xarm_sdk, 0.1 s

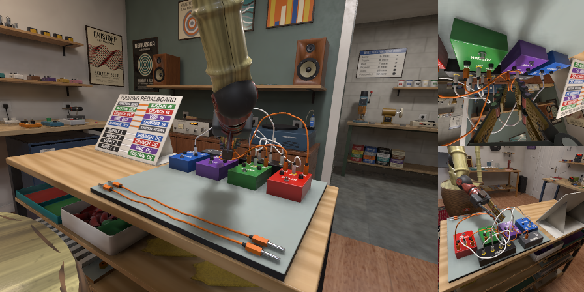R 688 140 125, 74 47 -49, -51 86 5, 19. Camera 120 -207 253, 81 55 -20, 57 -82 4
arm.set_servo_cartesian([687.5, 139.9, 124.8, 174.1, 60.5, -154.5])
arm.set_gripper_position(122)

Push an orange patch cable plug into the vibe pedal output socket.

arm.set_servo_cartesian([657.8, 146.7, 129.7, 159.3, 53.0, -170.4])
